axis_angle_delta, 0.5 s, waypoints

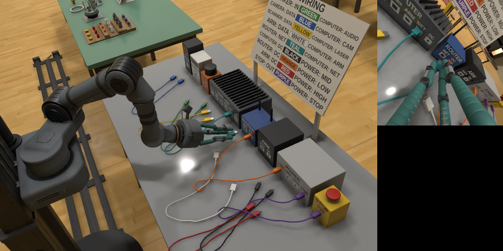R 665 -76 59, 91 -3 -42, 42 -2 91, 21. Base. Camera 241 -908 963, 23 70 -67, 90 -42 -12

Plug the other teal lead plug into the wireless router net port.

position: 1.5 -0.1 -0.4; rotation: -0.68 0.14 -0.72 0.1; gripper: 0.9
base: 0.0 -0.1 0.0
